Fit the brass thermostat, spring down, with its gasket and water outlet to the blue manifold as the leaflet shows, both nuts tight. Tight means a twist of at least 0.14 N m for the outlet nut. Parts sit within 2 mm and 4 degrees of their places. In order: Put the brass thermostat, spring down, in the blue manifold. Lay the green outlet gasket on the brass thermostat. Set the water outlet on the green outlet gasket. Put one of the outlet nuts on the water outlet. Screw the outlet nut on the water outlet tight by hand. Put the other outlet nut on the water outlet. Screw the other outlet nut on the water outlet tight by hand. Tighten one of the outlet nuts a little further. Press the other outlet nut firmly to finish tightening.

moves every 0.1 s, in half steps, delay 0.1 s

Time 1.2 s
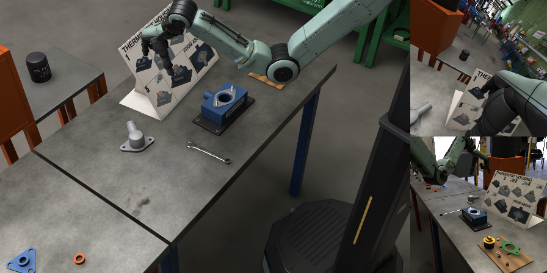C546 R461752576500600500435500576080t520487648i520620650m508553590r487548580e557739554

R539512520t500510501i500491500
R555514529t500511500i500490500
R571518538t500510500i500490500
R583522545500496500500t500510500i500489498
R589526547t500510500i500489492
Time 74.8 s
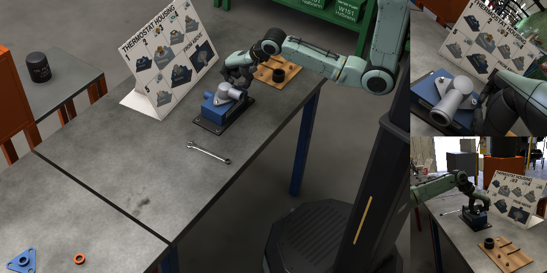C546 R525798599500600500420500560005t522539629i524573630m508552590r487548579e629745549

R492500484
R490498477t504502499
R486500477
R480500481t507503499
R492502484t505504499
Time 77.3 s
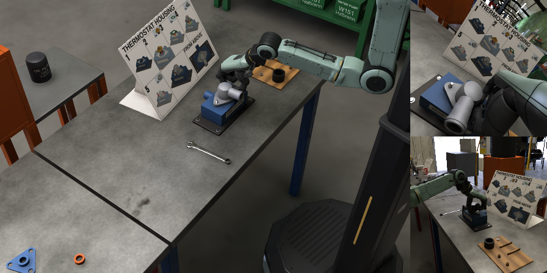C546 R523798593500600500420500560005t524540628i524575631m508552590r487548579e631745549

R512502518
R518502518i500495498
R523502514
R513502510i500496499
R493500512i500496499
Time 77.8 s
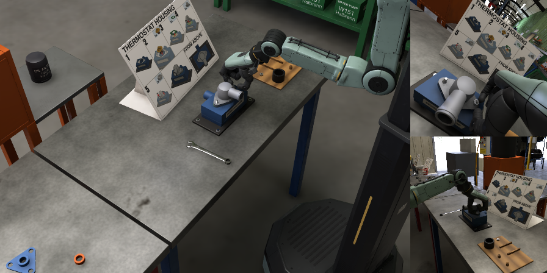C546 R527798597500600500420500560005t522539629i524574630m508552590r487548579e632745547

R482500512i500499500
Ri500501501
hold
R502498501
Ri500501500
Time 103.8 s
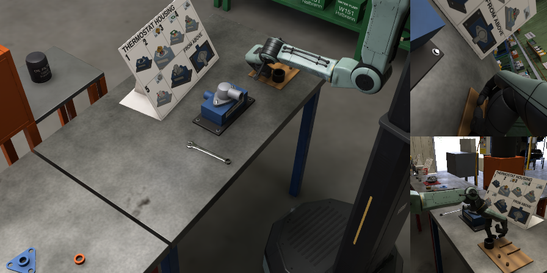C546 R554813636534590526439500579000t522541629i525568631m508553580r487550572e625746550

R500440500t501503499
R500420500499500502500
R499406497
R499402497497500501500
R496410494495500502500t500504498i500496498
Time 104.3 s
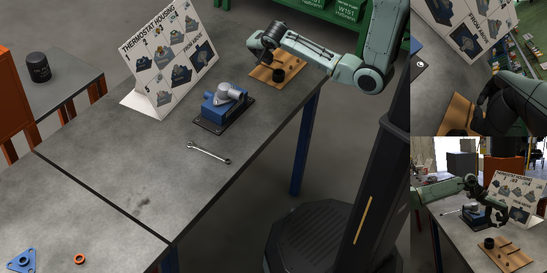C546 R554792635532591526438499579000t523541629i525568631m508553581r487549573e626746549

R487430484495502502500m500500499r500501499
R474450470497502503500m500500498r500501498
R458472450497500503500
R448490433497500503500i501496498m500501498r500501498
R439498421496500505500
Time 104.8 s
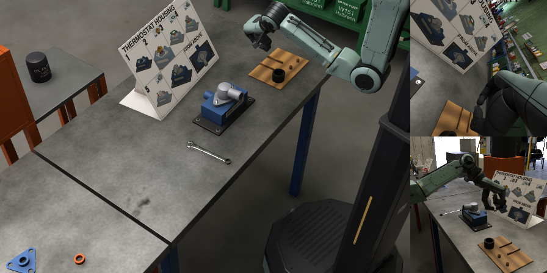C546 R548778628530593523438500579000t522541629i524568631m508553580r487550571e624746551

R435500417496500505500
R435498417494500504500
R434498419494500504500
R430498417493500506500
R432498414493500506500
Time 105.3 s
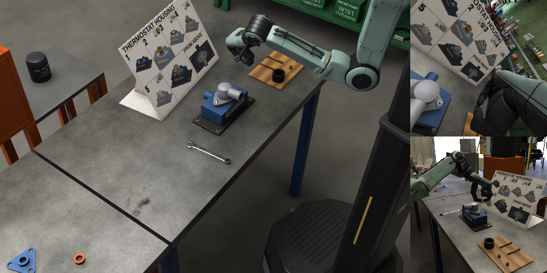C546 R528777603525595520439499579001t522541629i525568631m508554579r487551570e615746553

R434498414493500506500
R436502420495500507500
R444512431496500505500
R457526446495498502500
R473544465495500502500
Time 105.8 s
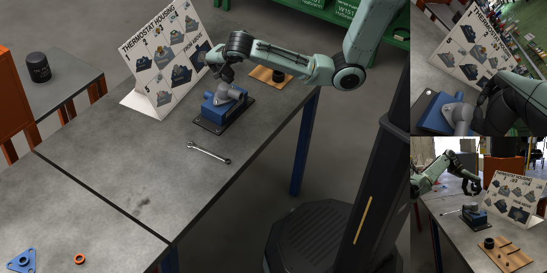C546 R513778583521596517439499579001t522541629i525568631m508554579r487551570e605744552

R487558479497500503500
R497556492
R501544498
R500530500
R499522502t501504498
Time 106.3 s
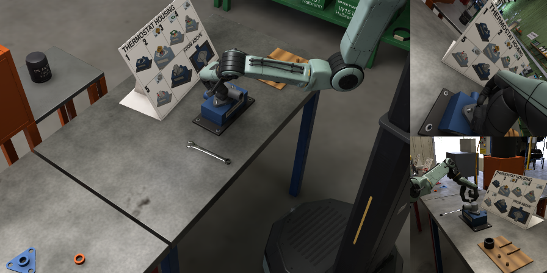C546 R509791577520597516438500579001t522541629i525568631m508554579r487551570e604744551

Rt501503499i500497499m500499501r500499501
R500502500m500499502r500499502
R500500500499500502500
Rm500500502r500499502
hold
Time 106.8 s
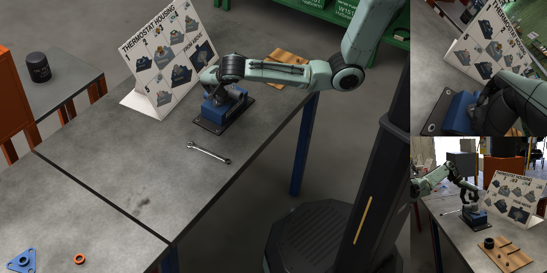C546 R509794578520597515438500579000t523541629i524568631m508553580r487550571e605744551

R501500503
R501502503
R501502503
R502502501
R502504501
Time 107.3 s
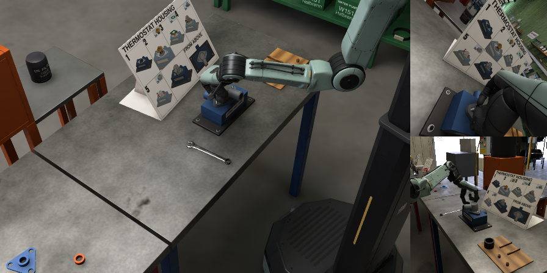C546 R509795578519597515438500579000t523541629i524568631m508553581r487549573e605744551

R501504503
R501504503
R499504502
R497504501t499503499m500500501
R496504500i500499500
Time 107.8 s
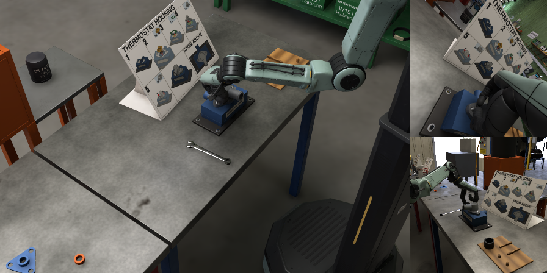C546 R509796578519597515438500579000t522542629i525565630m508553581r487549573e605744551

R496504498t500503499
R500506500i500498499m500500499r500501499
R502506501t501504498m500500498
R503504503m500500497r500501498
R502504505i500499500r500501498
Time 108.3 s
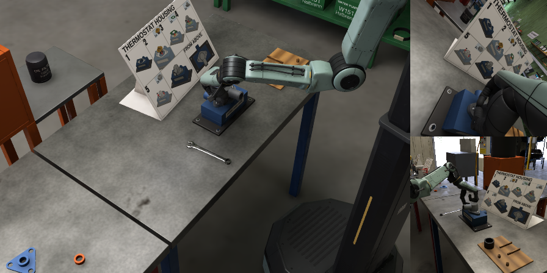C546 R509796578519597515438500579000t522542629i525564629m508553581r487550572e606745551

R500504506
R496504505m500501499
R495502502r500500499
hold
R499504502
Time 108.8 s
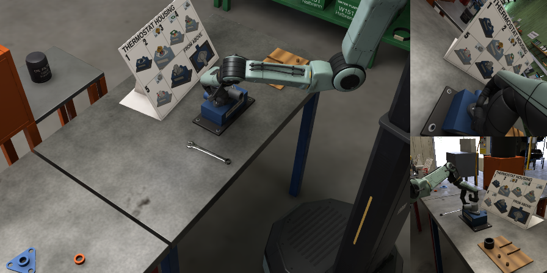C546 R509796578519597515438500579000t521542629i525562628m508554578r487551569e605744551

hold
hold
R499500502
hold
hold
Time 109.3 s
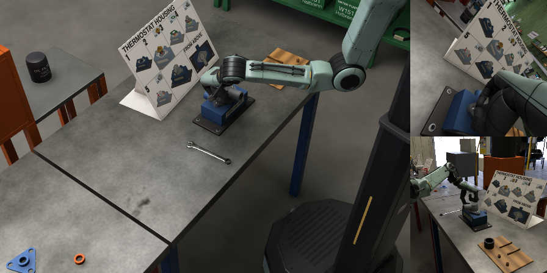C546 R509796578519597515438500579000t521542629i525562628m508554578r487551569e606745551

hold
hold
Rt501502499i499504501m500499503r500499503
Rt501498500i499509502m500500505r500497508
Rt501497500i499511502m500499509r500498509
Rt501497500i499509502r500499507
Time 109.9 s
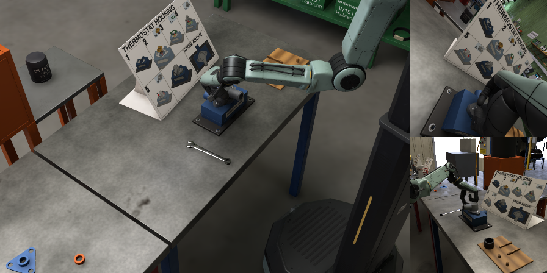C546 R509796578519597515438500579001t522541629i525568630m508553582r487549575e606745551

Rt500497500m500499506
Ri499501500
hold
Rt500500501
Rt500501500
Rt500501500
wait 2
R500486500
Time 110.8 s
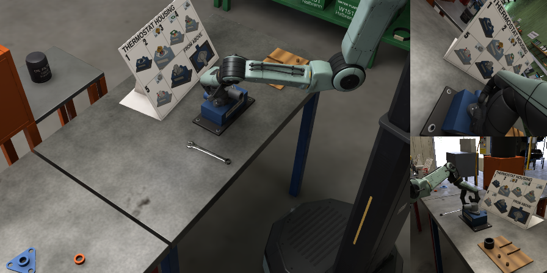C546 R509796578519597515438500579005t522539629i524574631m508552589r487548579e605745551

R500472500499498502500
R501470503492490508500
R503472503486480514500
R505470504482474517500
R506470502482474517500
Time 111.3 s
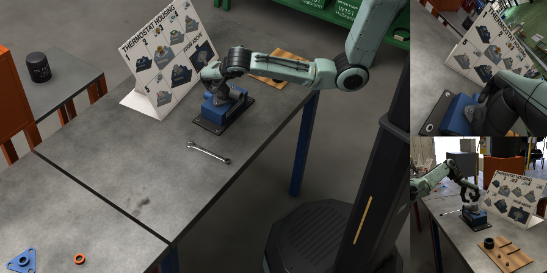C546 R509790578511599510430501571005t522539629i524574631m508552589r487548579e613745552

R503474499485480515500
R501482498490486513500
R500490500495492507500
hold
hold
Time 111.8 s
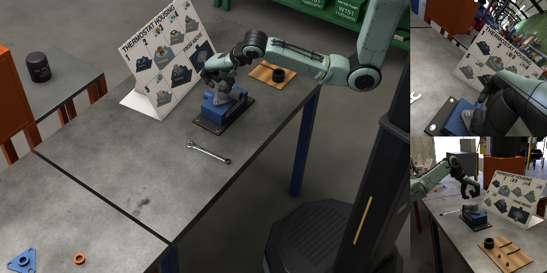C546 R509784578500600501420499560005t522539629i524574631m508552589r487548579e619746552

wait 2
Rm499495501r500496502
Rm499500507r499501508
Rm499503510r498502509
Rm499504510r498502509
Rm499505510r499503509
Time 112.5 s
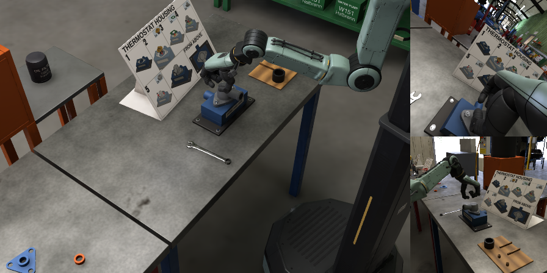C546 R509784578500600501420500560005t522539629i524574631m507552597r485549588e619746552

Rm499505510r499504509
Rm500506510r500505509
Rm500507510r500505509
Rm500508509r500506509
Rm500508509r500507509
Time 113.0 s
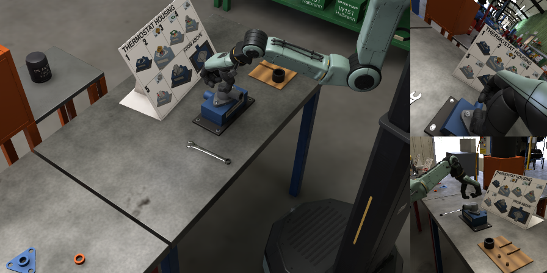C546 R509784578500600501420500560009t522539629i524575631m507560613r485555602e619746552

Rm500509509r500507509
Rm500510508r500508508
Rm500510508r500509508
Rm500511508r500509508
Rm500512507r500510507
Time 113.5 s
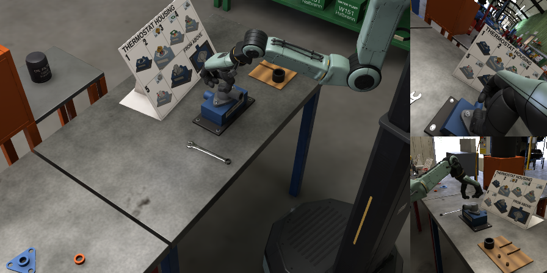C546 R509784578500600501420500560015t522539629i524575631m506571624r484565615e619746552

Rm500512506r500511507
Rm500513506r499511506
Rm500513505r499512505
Rm500514504r499513505
Rm500514503r500513504
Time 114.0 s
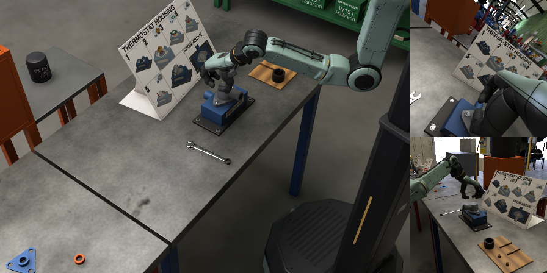C546 R509784578500600501420500560025t522539629i524574631m506591635r484582626e619746552

Rm500515503r500513503
Rm500515502r500514502
Rm500515501r499514502
Rm500515500r499512501
Rm500512500r499509502
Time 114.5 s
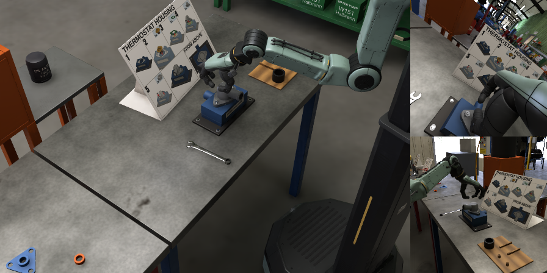C546 R509784578500600501420500560038t522539629i524574631m506617640r483607632e619746552

Rm500509501r500507502
R500502500m500506501r500505502
Rm500505502r500505502
R500504500m500505501r500505502
R500506500m500505501r500505502
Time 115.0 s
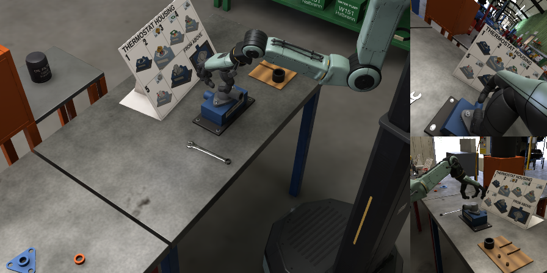C546 R509785578500600501420500560044t522539629i524574631m506629641r483616634e619746552

R500510500m500505501r500505501
R502512501m500505501r500505501
R502516501m500505501r500506501
R504522502m500505501r499505501
R505524504m500505500r499505501
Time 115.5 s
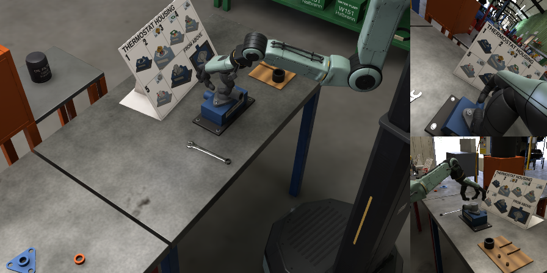C546 R509788578500600501420500560048t522539629i524574631m506638643r482625637e620746552

R504524506m500506500r499505500
R504524506m500506500r500505500
R506524507m500505500r500506500
R506522507m500505499r500505500
R505518504m500506499r500505500
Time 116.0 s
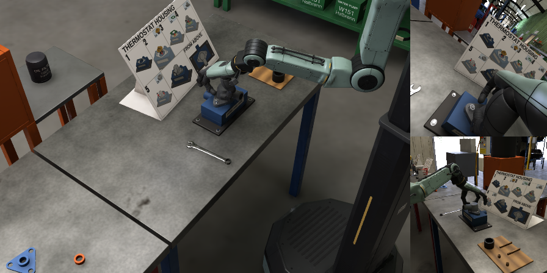C546 R510795580500600500420500560053t522539629i524574631m505647643r482634637e622746552

R501514503m500506499r500505500
R499510502m500505499r500505499
R499506502m500505499r500505499
R502504501m500505499r500506499
Rm500505498
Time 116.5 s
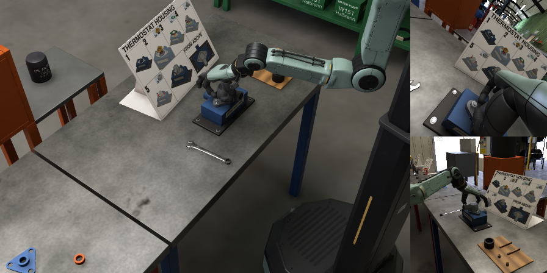C546 R510798580500600501420500560057t522539629i524574631m505656641r481642637e622746552

Rm500505498r499505499
Rr499506498
Rr499506498
Rr500506497
Rr500505498
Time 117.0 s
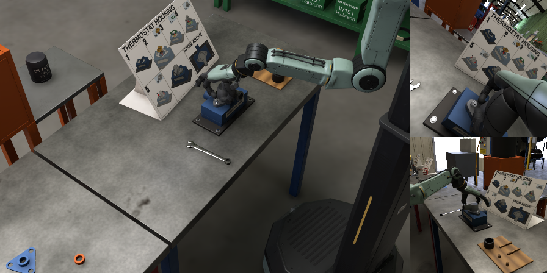C546 R511798580500600501420500560060t522539628i524574631m505663639r480652634e622746552

Rr500503498
hold
hold
hold
hold
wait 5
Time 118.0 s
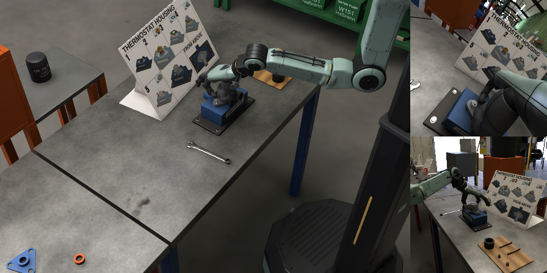C546 R511798580500600501420500560061t522539628i524574631m505663639r480657632e622746552

hold
hold
hold
hold
hold
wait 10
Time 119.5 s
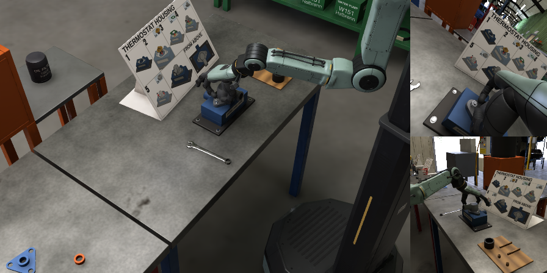C546 R511798580500600501420500560061t522539628i524574631m505663639r480657632e622746552

hold
hold
hold
hold
hold
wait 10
